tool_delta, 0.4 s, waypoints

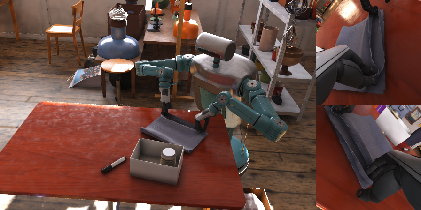R 87 917 1439, 1 100 3, -9 3 -100, 35, tips 15 22 125, 21 72 126, 4 72 126. L 281 921 1275, 12 99 -1, 99 -12 1, 0, tips 15 -37 126, 21 -52 126, 4 -52 125. Camera 1684, 2 52 85, 100 -5 0

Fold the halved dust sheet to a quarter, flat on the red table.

R500500481500500501497t500500500i499497500m500496499 L500501503499500500500t502479493i499513495m500505498
